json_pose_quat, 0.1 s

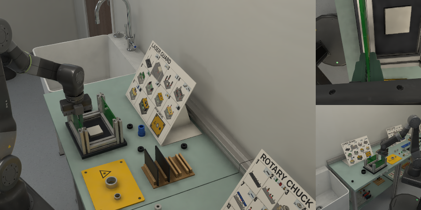R 427 68 993, -1 0 -100, 94 -34 0, 5. Base. Camera -224 -1004 1923, 59 58 -57, 69 -72 -1
{"arm": {"position": [0.427, 0.068, 0.993], "rotation": [0.001, -0.820, -0.573, 0.003], "gripper": 0.005}, "base": [0.000, 0.000, 0.000]}

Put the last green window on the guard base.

{"arm": {"position": [0.427, 0.069, 0.989], "rotation": [0.001, -0.820, -0.573, 0.001], "gripper": 0.000}}
